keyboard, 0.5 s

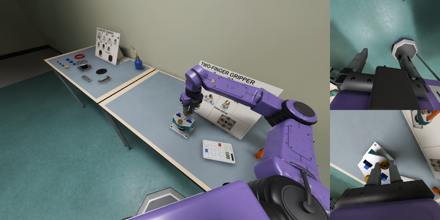R 124 447 390, 0 100 -1, 96 1 28, 25. L -555 289 134, 0 100 0, 97 0 26, 94. Base. Head -15 48. Camera 1364, 0 74 67, 100 0 0

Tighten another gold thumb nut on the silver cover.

R> w1 e59 x25
